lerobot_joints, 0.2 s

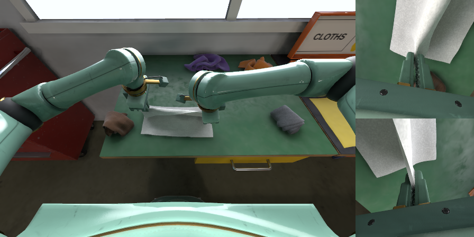R joints 95 27 -97 121 106 -125 48, 451 -121 879, 33 -24 -91, 94 3 33, 3. L joints 74 33 -68 113 108 -126 23, 479 125 878, 15 -1 -99, -99 5 -15, 5. Torso joints 259. Base. Head 0 57. Camera 169 0 1280, 54 0 -84, 0 -100 0
{"right_j1.pos": 94.9, "right_j2.pos": 27.1, "right_j3.pos": -97.0, "right_j4.pos": 121.1, "right_j5.pos": 105.8, "right_j6.pos": -124.9, "right_j7.pos": 48.2, "right_grip.pos": 3, "left_j1.pos": 74.0, "left_j2.pos": 32.9, "left_j3.pos": -67.8, "left_j4.pos": 112.9, "left_j5.pos": 107.9, "left_j6.pos": -126.3, "left_j7.pos": 22.9, "left_grip.pos": 5, "t1.pos": 259.3, "forward.pos": 0.0, "left.pos": 0.0, "turn_left.pos": 0.0, "pan.pos": 0.0, "tilt.pos": 57.2}

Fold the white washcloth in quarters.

{"right_j1.pos": 91.7, "right_j2.pos": 26.9, "right_j3.pos": -99.2, "right_j4.pos": 124.7, "right_j5.pos": 100.6, "right_j6.pos": -126.9, "right_j7.pos": 53.7, "right_grip.pos": 0, "left_j1.pos": 70.8, "left_j2.pos": 33.9, "left_j3.pos": -68.3, "left_j4.pos": 115.9, "left_j5.pos": 103.6, "left_j6.pos": -125.0, "left_j7.pos": 23.6, "left_grip.pos": 7, "t1.pos": 259.8, "forward.pos": 0.0, "left.pos": 0.0, "turn_left.pos": 0.0, "pan.pos": 0.2, "tilt.pos": 57.1}
